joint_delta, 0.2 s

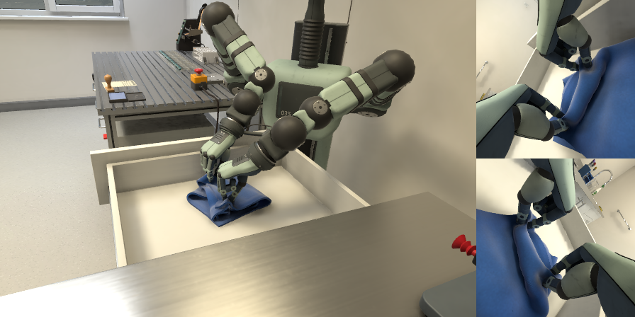R joints 139 5 48 111 64 3 24, 522 -110 808, 9 -9 -99, 93 -34 11, 0, tips 12 34 104, 13 48 105, 6 38 53, -8 36 47. L joints 122 9 44 75 6 -29 -65, 588 -41 809, 8 -9 -99, -33 94 -11, 0, tips 11 -32 104, 14 -47 106, 6 -38 53, -8 -36 47. Torso joints 509. Camera 1155 200 1221, -83 -32 -45, -38 92 4

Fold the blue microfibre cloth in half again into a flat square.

R484501477492491527490500t506535478i508466477m500500500r500499501 L474482501467488509496500t507463477i508537475m500500500r500500500
